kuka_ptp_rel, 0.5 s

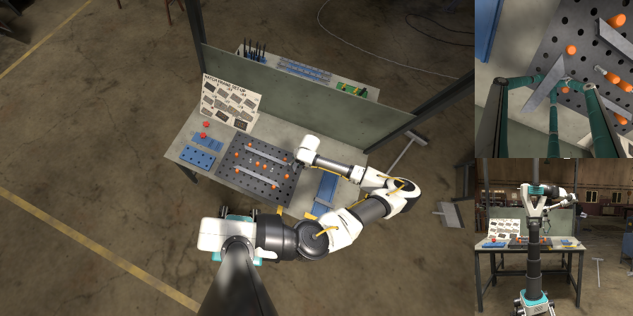R joints 78 65 -110 124 64 -68 -7, 454 -303 956, 6 -3 -100, 31 95 -1, 13, tips 0 -28 198, 1 3 198, -7 3 197. Torso joints 546. Base. Camera 30 -5 2045, 36 4 -93, 11 -99 -1

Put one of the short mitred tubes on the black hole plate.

PTP_REL {A1 -4.08, A2 -1.51, A3 -1.58, A4 7.63, A5 -8.01, A6 -2.27, A7 8.86}
GRIP(42.4)
SET_thumb({thumb_x 0.0, thumb_y 0.7, thumb_z -0.9})
SET_index({index_x 0.7, index_y 0.8, index_z 0.9})
